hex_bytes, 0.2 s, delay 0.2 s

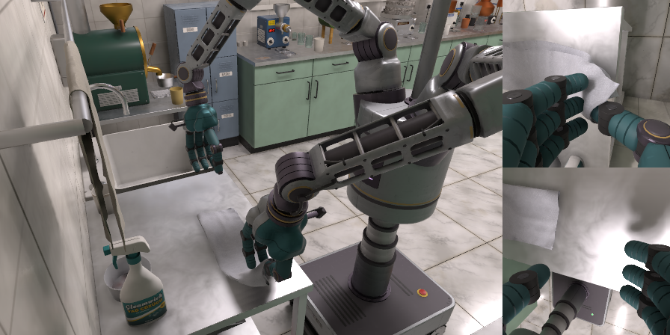R -157 704 1181, 19 94 -30, -47 35 81, 106, tips 0 -68 232, 37 66 235, 0 66 234, -37 65 235. L 36 697 678, -14 94 30, 40 34 -85, 0, tips 0 14 231, 37 -9 234, 0 -14 235, -37 -10 234. Camera 1695, 0 52 86, 100 0 0

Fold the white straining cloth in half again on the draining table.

7FD80B7FB80080180378E8008008008008008008008008008008008007F67F5802800801803FFF800800800800800800800800800800800800
